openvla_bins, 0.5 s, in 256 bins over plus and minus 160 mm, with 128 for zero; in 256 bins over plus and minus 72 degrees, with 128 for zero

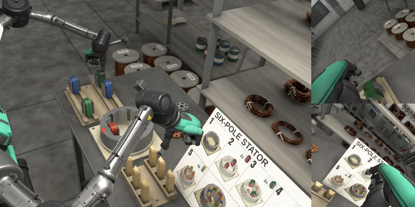R 70 113 938, -4 79 62, 88 -26 40, 72, tips 15 -12 123, 15 106 124, 6 44 75, -10 40 66, -21 39 59. L -250 -155 1525, -4 79 62, 46 56 -68, 32, tips 15 -14 124, 15 -79 125, 6 -43 74, -10 -40 66, -21 -40 59. Camera 1742, 4 -78 -62

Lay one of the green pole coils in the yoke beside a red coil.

128 128 128 128 128 128 190 128 128 128 128 128 128 128 128 128 128 128 128 128 128 128 127 143 141 128 128 128 86 128 128 128 128 128 128 128 128 128 128 128 128 128 128 128
